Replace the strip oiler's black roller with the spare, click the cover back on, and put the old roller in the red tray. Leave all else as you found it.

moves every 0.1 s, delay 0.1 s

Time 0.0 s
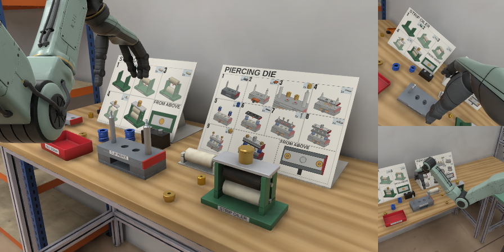C519 R453537470500600500557500582115t519487648i527625649m505626650r484626645e436534376

hold
R505501496t500503501i500496501m500496500r500496500
R513502490t500507501i500493501m500493500r500493500
R523505483t500510501i500491500m500490500r500490500
R533507476500501500500t500511500i500490500m500489500r500490500
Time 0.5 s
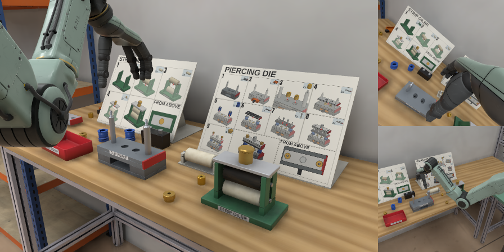C519 R457538467500600500557500582108t520492649i527619650m505620650r484621645e438536374

R539508471t500510500i500490500m500489500r500489500
R542508468t500510500i500490500m500489500r500489500
R543508468t500511500i500490500m500489500r500489500
R543509468499501500500t500511500i500489500m500489500r500489500
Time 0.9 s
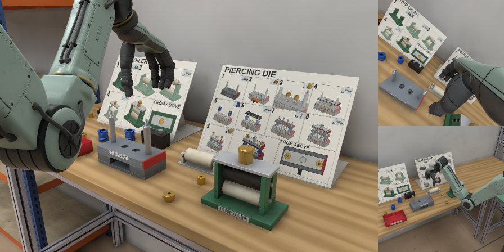C519 R474542454500600501558500582082t520505649i527606650m505606650r484607645e445541365

R543509468t500511500i500489500m500489500r500489500
R543509468t500510500i500489500m500489500r500489500
R543509468500501500500t500509500i500495500m500495500r500495500
R542508468t500502500i500495500m500495500r500495500
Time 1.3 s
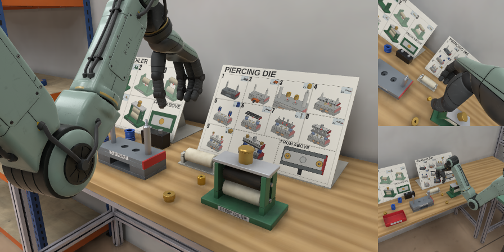C519 R494546440500600500559500581055t520519649i527592650m505592650r484593645e453546356

R542508468t500502500m500497500r500497500
R543509468499501499500t500499500i500499500m500499500
R543509469t500510498i500494499m500498499
R542508469t500501500i500499500m500499500
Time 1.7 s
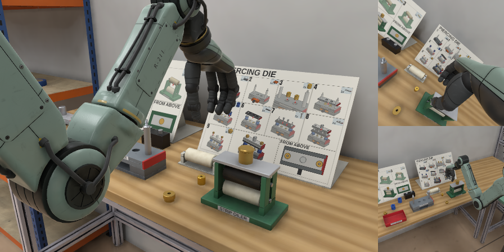C519 R513550425500600500560500580049t520521649i527590650m505590650r484590645e459548347

R539508471500501500500t500503500i500498500
R534507475t500498501i500502501
R525505481i500501500
R515503488
